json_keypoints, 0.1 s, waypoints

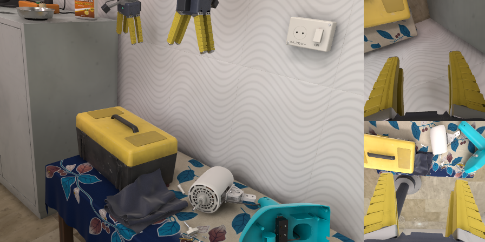R 628 -190 510, 0 1 -100, 12 -99 -1, 110. L 680 280 462, 16 19 -97, -4 98 19, 94. Camera -18 -1025 695, 57 74 -37, 81 -58 8
{"right": {"points": [627.8, -190.6, 629.9, 620.0, -125.2, 510.3, 635.5, -254.5, 509.4]}, "left": {"points": [659.9, 257.0, 578.5, 677.2, 336.1, 473.2, 681.9, 224.4, 451.6]}}

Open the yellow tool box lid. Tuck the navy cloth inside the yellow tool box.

{"right": {"points": [588.2, -210.5, 529.9, 579.8, -146.0, 409.9, 596.6, -275.1, 409.9]}, "left": {"points": [626.4, 126.5, 485.1, 685.6, 215.5, 421.3, 689.3, 161.5, 383.5]}}
